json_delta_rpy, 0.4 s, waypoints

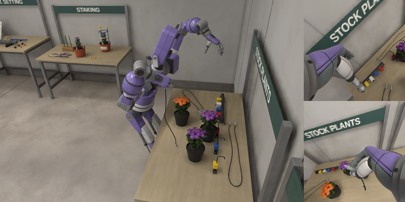R 345 -369 543, -5 70 -71, 99 -6 -13, 8, tips 15 35 124, 24 58 125, 5 59 125, -10 43 56. L 429 221 527, 0 0 -100, -100 0 0, 96, tips 15 12 123, 21 -106 124, 4 -106 125, -13 -107 122. Base. Camera 897 -1480 1231, -43 72 -54, 87 49 -5

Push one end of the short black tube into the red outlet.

{"right": {"position": {"x": 1.2, "y": 1.4, "z": 0.0}, "rotation": {"roll": -0.1, "pitch": 0.1, "yaw": 0.0}, "grip": 0.00, "thumb": {"thumb_x": 2.1, "thumb_y": 16.2, "thumb_z": -5.8}, "index": {"index_x": -1.8, "index_y": -8.5, "index_z": -2.8}, "middle": {"middle_x": 0.6, "middle_y": -7.0, "middle_z": -3.4}, "ring": {"ring_x": 0.0, "ring_y": 0.1, "ring_z": 0.0}}, "left": {"position": {"x": 1.2, "y": 1.4, "z": -0.7}, "rotation": {"roll": 0.0, "pitch": 0.1, "yaw": 0.0}}, "base": {"forward": 0.3, "left": 0.3, "turn_left": 0.0}}
